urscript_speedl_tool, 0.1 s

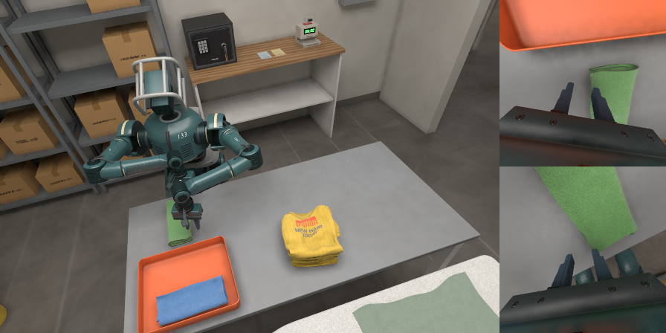R -380 957 889, 2 100 -1, -100 2 6, 34. L -326 956 700, 0 100 0, -100 0 6, 34. Base. Camera 1818, -6 68 73, 100 9 0

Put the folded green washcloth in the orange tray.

speedl(in_tool([0.011, 0.026, -0.028, 0.02, 0.11, 0.70]), a=5) # right
rq_move(175) # right
speedl(in_tool([0.015, 0.027, -0.023, -0.05, -0.09, 0.70]), a=5) # left
rq_move(175) # left
set_base([0.000, 0.000, 0.00])
